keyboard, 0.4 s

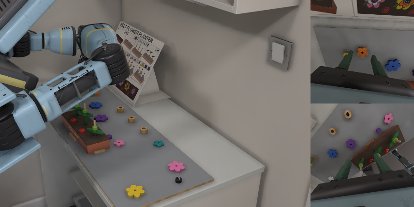R -226 615 1374, -1 100 0, 9 0 -100, 68. L -261 734 1677, 0 100 0, 34 0 -94, 54. Base. Camera 784, 1 44 90, 100 -1 0

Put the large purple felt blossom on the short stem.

R> d16 f51 w50 e4
